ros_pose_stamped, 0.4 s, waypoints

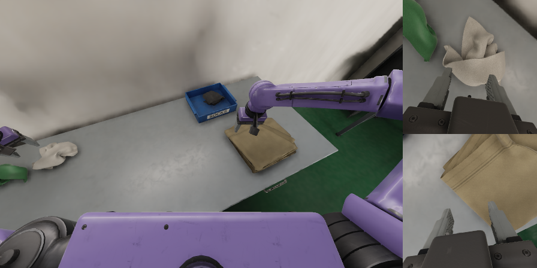R 463 -190 962, 9 0 -100, -1 -100 0, 60. L 374 747 940, 15 22 -96, 77 -63 -2, 59. Base. Head 0 57. Camera 120 0 1452, 54 0 -84, 0 -100 0
right_pose: {position: {x: 0.4632, y: -0.1902, z: 0.9622}, orientation: {x: 0.999, y: -0.003, z: 0.045, w: 0.001}}
right_gripper: {position: 0.0601}
left_pose: {position: {x: 0.3738, y: 0.7475, z: 0.9398}, orientation: {x: -0.897, y: -0.423, z: -0.115, w: 0.067}}
left_gripper: {position: 0.0593}
base: {forward: 0.0000, left: 0.0000, turn_left: 0.000}
head: {pan: 0.000, tilt: 1.000}

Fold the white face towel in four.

left_pose: {position: {x: 0.4265, y: 0.8254, z: 0.8901}, orientation: {x: -0.760, y: -0.610, z: -0.174, w: 0.142}}
left_gripper: {position: 0.0534}
